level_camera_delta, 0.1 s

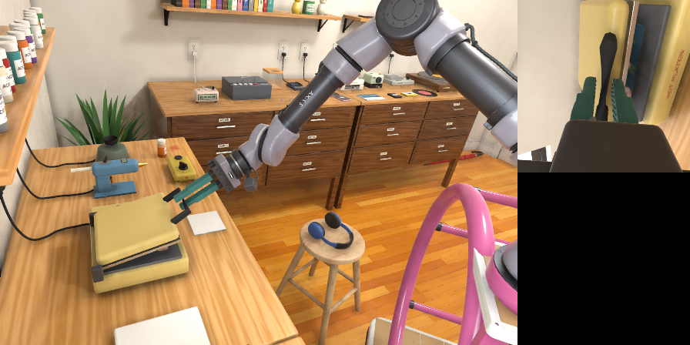R -136 472 688, -79 50 -35, 46 86 20, 16. Camera 618, 4 48 87, 100 -9 0

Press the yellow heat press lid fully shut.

R501505500499500501495
